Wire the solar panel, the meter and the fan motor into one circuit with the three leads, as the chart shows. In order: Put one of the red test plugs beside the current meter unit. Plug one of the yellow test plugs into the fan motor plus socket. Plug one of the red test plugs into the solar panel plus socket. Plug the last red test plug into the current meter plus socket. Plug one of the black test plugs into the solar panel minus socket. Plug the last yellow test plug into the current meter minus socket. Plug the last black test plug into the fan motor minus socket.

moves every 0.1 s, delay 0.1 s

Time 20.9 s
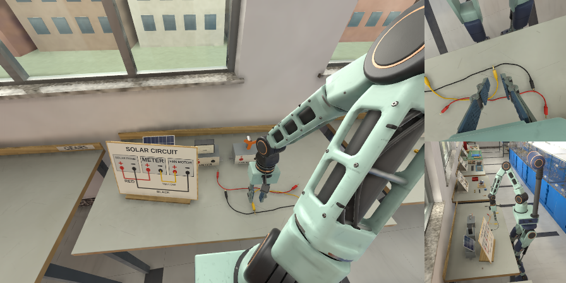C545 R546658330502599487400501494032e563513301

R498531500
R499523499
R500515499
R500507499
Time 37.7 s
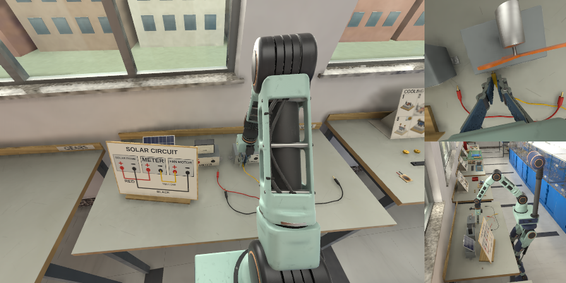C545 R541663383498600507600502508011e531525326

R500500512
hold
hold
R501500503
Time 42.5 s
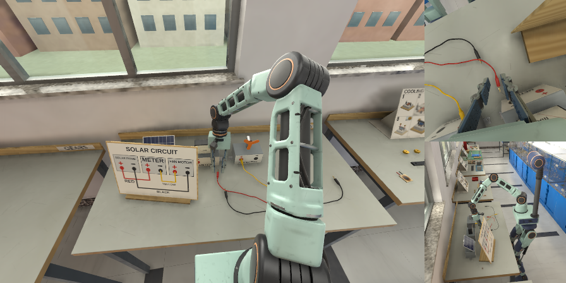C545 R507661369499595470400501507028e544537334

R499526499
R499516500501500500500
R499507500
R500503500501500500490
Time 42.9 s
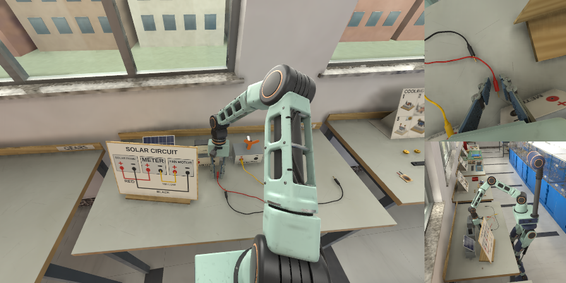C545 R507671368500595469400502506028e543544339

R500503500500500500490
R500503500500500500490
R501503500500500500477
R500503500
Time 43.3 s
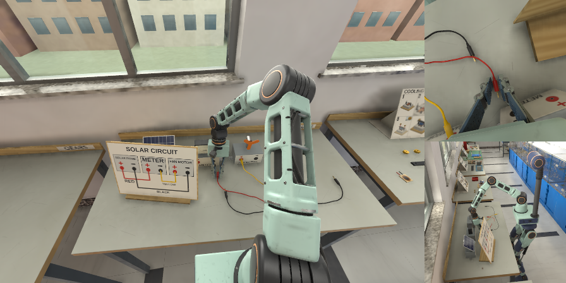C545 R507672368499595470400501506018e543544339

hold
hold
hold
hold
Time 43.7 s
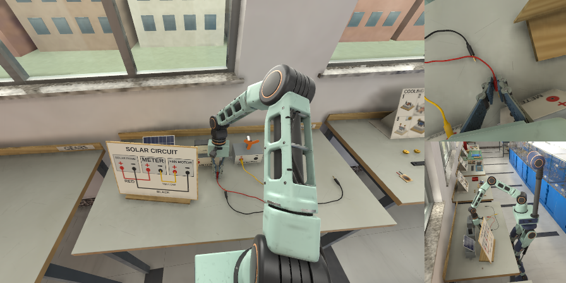C545 R507672369499595470400501506011e543544339

hold
R500489498
R500474498
R500459500500499500500
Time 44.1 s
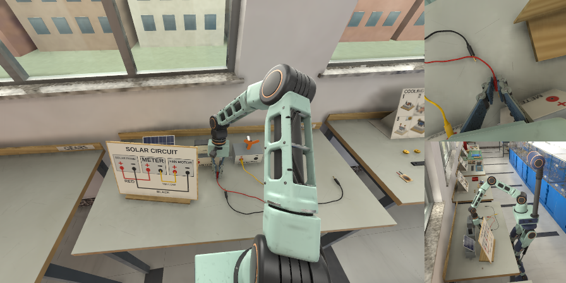C545 R507670368499595470400501506011e544542338

R499452504499497500500
R497447510499495500500
R494448514499493500500
R486451518499492500500
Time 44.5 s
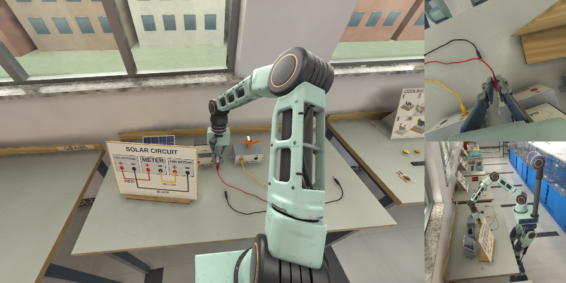C545 R506651370500595470400501502011e544532331

R477458520499492500500
R475472517500493500500
R477484514500495500500
R480491511500496500500
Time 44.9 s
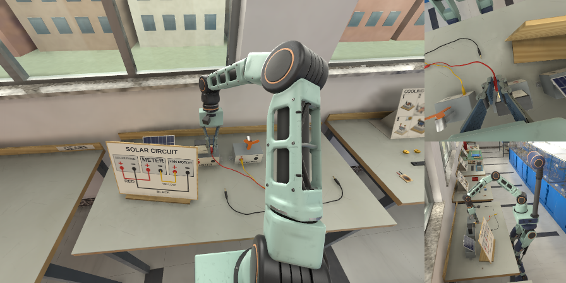C545 R498633377504595470400501491011e539531330

R479494510500496500500
R469494509500496500500
R458493510500496500500
R454496506500497500500
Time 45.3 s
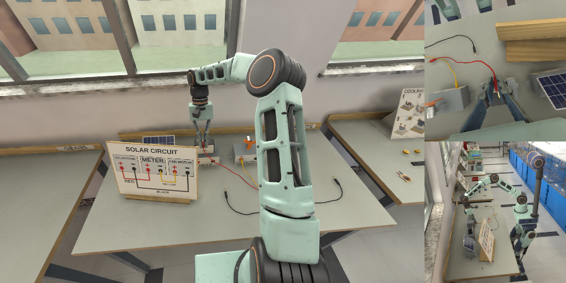C545 R488629382505595470401501485011e532535334

R457500502500498500500
R469502499
R477502498
R475504496
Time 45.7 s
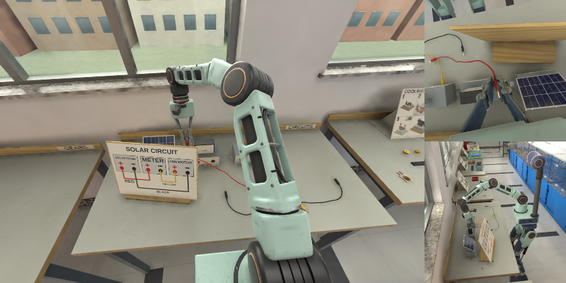C545 R471628383507595470402502481011e520542337

R466507495
R457511492500501500500
R454514490499502500500
R462514490499502500500
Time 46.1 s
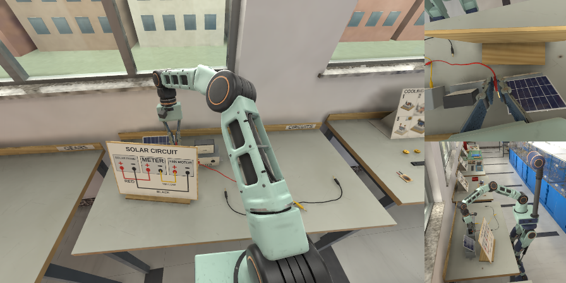C545 R456631381507595470402501482011e510547338

R473512492499502500500
R480510494499503501500
R480511493498502501500
R474517488497503501500
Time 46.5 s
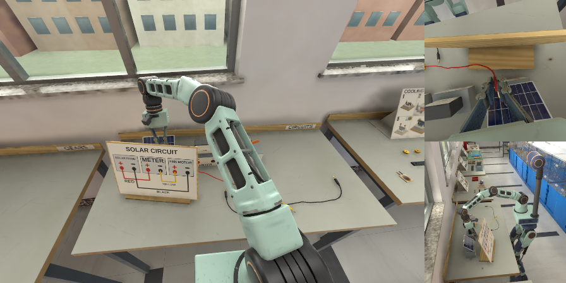C545 R443636377506594468401501485011e501555338

R468524483497504501500
R472529481497504501500
R478531482497503502500
R485530487500502502500
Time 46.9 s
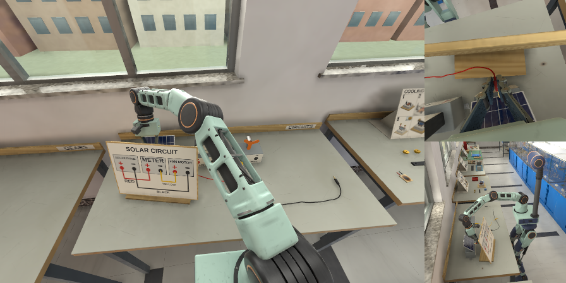C545 R431646371504593463400500490011e493564338

R490527493503501502500
R494525497506500502500
R495524499506500501500
R497515500504501501500
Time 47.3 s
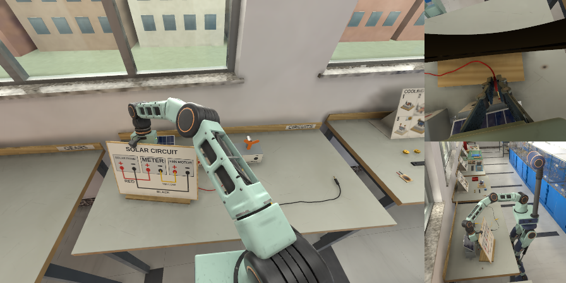C545 R426659367501594466400498492011e492566338

R499508500502500500500
hold
R499500500501500500500
hold
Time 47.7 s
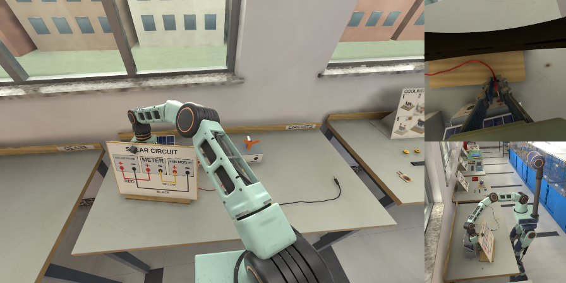C545 R425663367501595469400498492011e491566338

hold
R501501502
R501502505
R500502508
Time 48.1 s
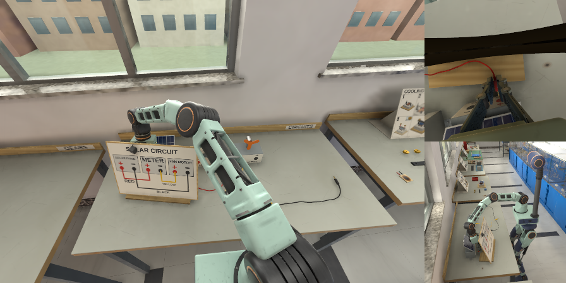C545 R425663367500595470400498492011e492566338

R499501508
R500500507
R500500507
hold
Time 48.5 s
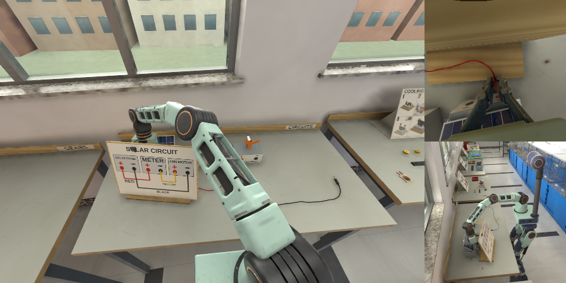C545 R425663370500595470400498492011e490569338

hold
hold
hold
R500501507
R500501511
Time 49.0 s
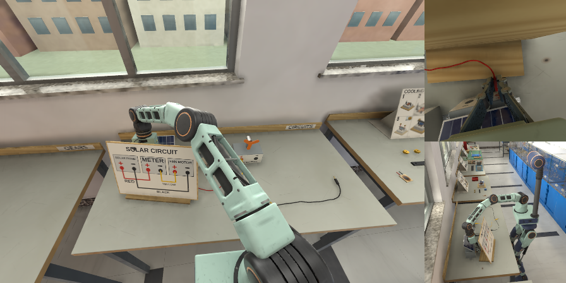C545 R425663371500595470400498492011e490570338

R500501511
R500500512
hold
hold
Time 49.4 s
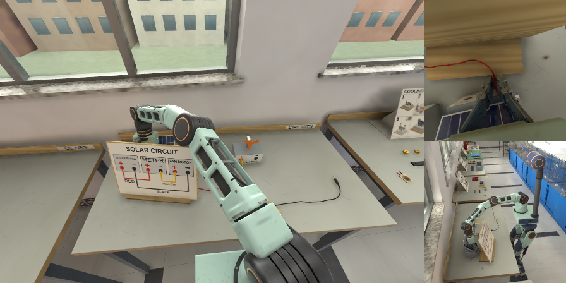C545 R425663373501595469400498492011e488574338

R500501503
R500501500
R500501499
hold
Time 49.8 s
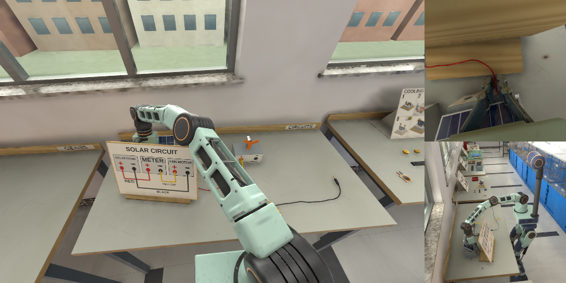C545 R425663373500595470400498492011e488573338

hold
R500500504
R500500508
R500500510
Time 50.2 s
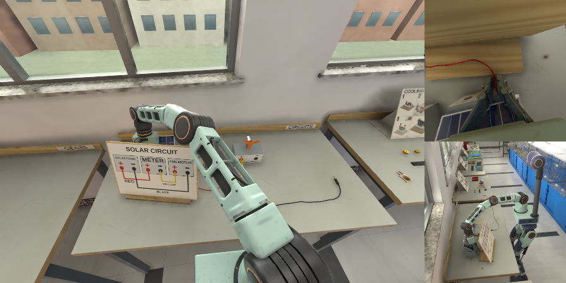C545 R425663373501595470400498492011e488573338

hold
R499501510
R500501509
R500501504
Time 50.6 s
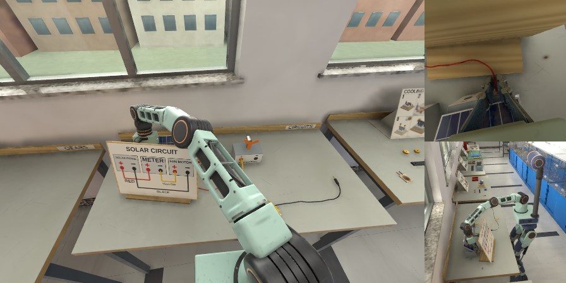C545 R425663374501595468400498492011e487576338

R501501498
R501501498
R501500498
hold
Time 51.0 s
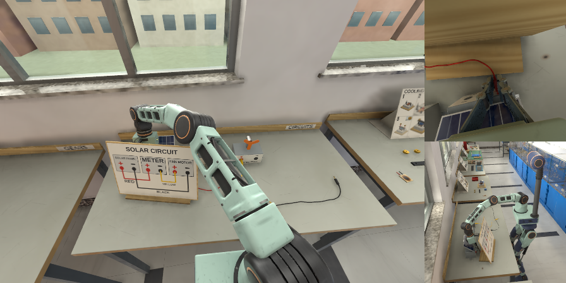C545 R425664373500595470400497492011e489572338

hold
R501500498499500500515
hold
hold
hold
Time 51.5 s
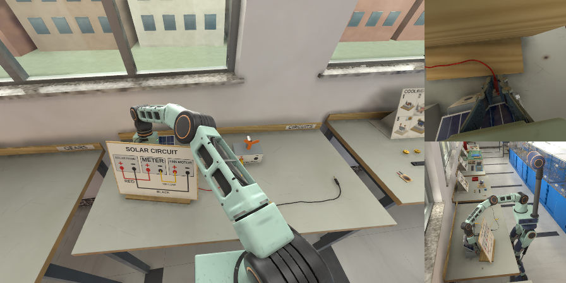C545 R425664372500595469400497492018e489572338

hold
hold
R502494500500501500512
R506483499
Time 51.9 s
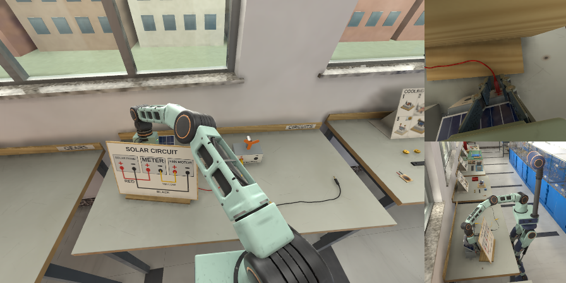C545 R425663372500595469400498492026e489572338

R518478498501503499500
R535481497502506498500
R548487498502508498500
R553491498502510499500
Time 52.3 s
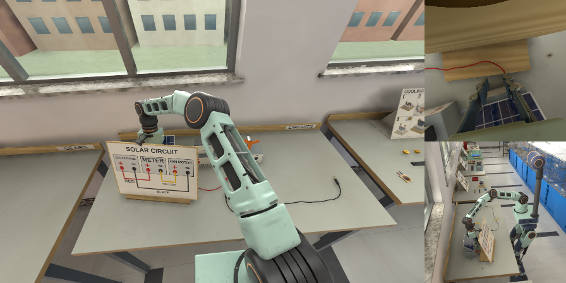C545 R436655372500596472400499499038e498559339

R555494498502510499500
R554496498501510499500
R554498499501510498500
R554500500500510498500
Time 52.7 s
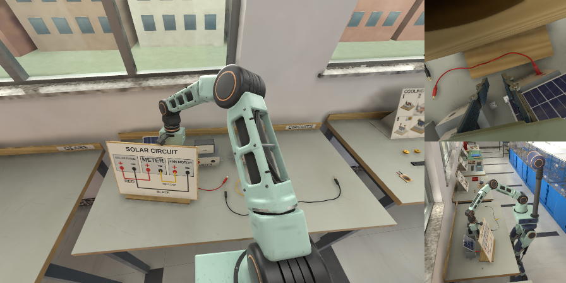C545 R459653371497597475401500514038e516543337

R555500499500510498500
R555501496501511498500
R553501492502511498500
R551502488503511498500
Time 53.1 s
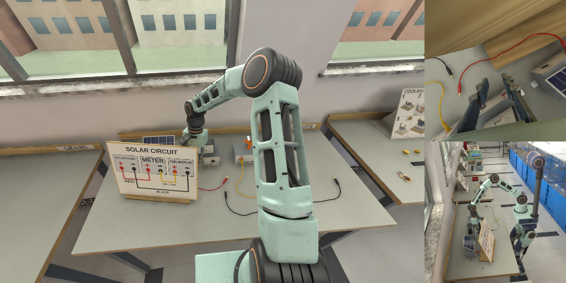C545 R483654370495597478405502530038e530534333

R551503486504511498500
R551503483504511498500
R547503484504511498500
R540504488503509498500
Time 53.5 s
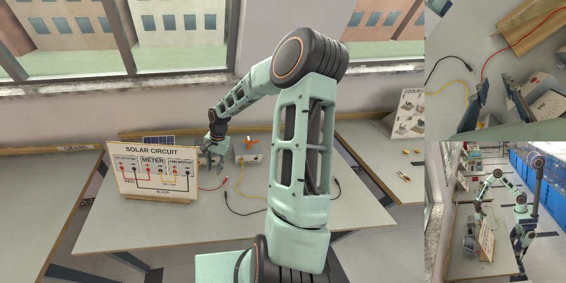C545 R505655364494599485411502546038e541524324

R526502492502506499500
R514501496
hold
R501500501
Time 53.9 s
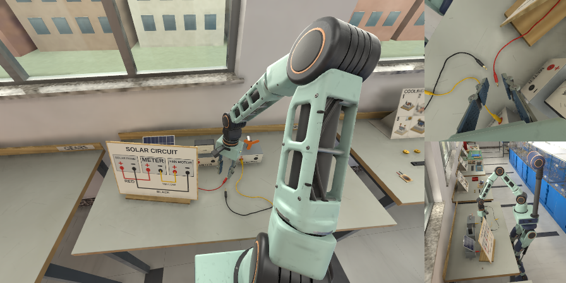C545 R515656361494599488415501553038e546520319

hold
hold
hold
R500512499500501500492
R501525499500502500500
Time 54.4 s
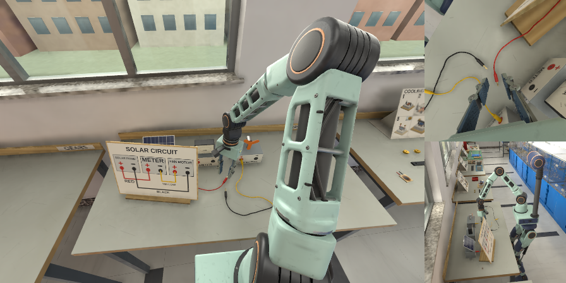C545 R515656361494599488415501552038e546520319

R502533499
R503532500500501500500
R501525499500501500500
R500516499
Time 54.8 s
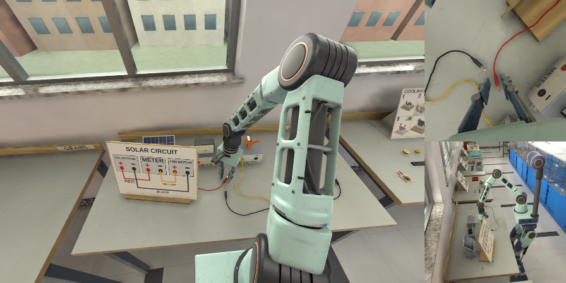C545 R516668361494599488416501554030e546527326

R500507500
hold
R500502500500500500490
R500502500500500500490
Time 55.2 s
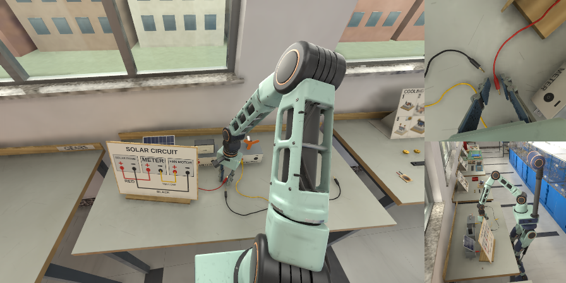C545 R516672361494599488416501555030e545530329

R500502500500500500490
R500502500500500500490
R500501500500500500490
R500501500500500500492
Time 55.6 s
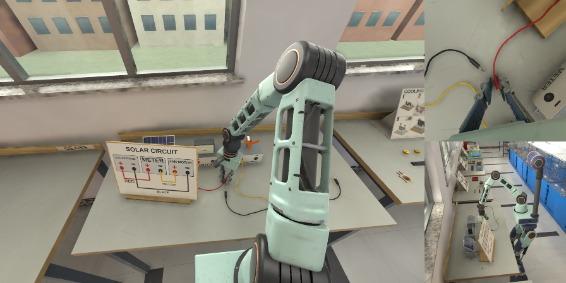C545 R516672361494599488416501555015e545530329

R500500500500500500494
R500500500500500500494
R500500500500500500494
hold
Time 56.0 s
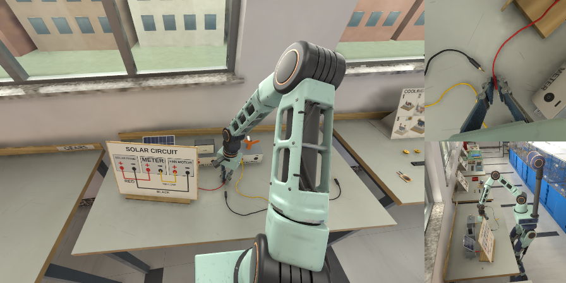C545 R516672361494599488416501555011e545529328

hold
R496489501500498500500
R492478503500495500500
R484476507500490501500
R476480510500486502500
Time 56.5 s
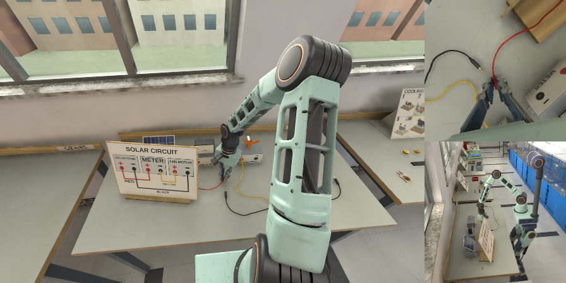C545 R513666361494599488413501550011e545527326

R472489512500483502500
R471496511500482502500
R472500511500483502500
R473500512501483502500
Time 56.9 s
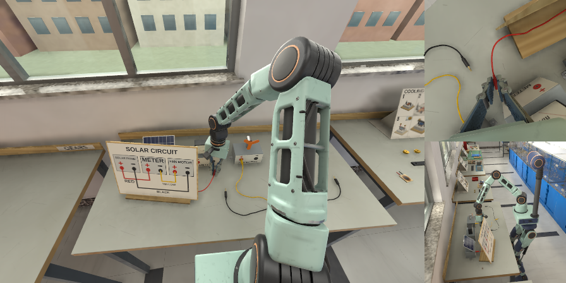C545 R502662366495599487404499527011e543528328

R471501511501483502500
R471502509501484502500
R471503507501486502500
R475503505501488502500
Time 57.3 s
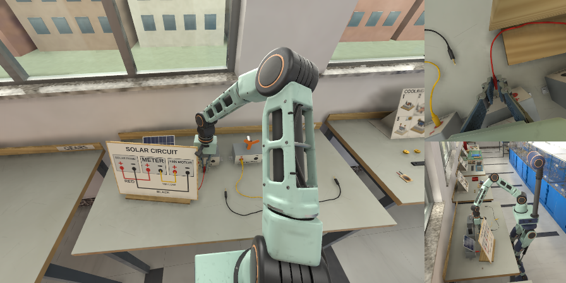C545 R489662370496599486400496502011e538534333

R482502503500492502500
R492501502
R498501501
hold
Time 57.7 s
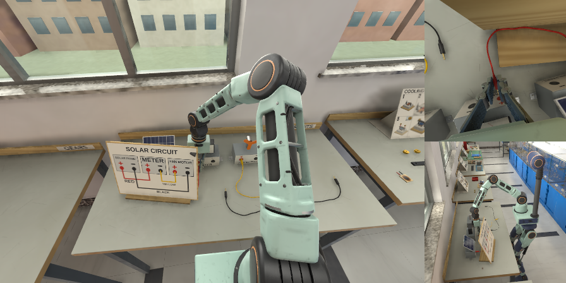C545 R483663371495599486400494493011e535537335

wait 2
R499500503
R498500506
R498501508500499500500
R499501510
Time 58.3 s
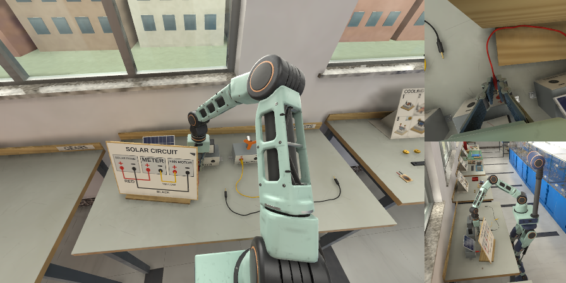C545 R483663373495599486400494493011e535538336

R500500513
R499500515
R499501515
R499501513
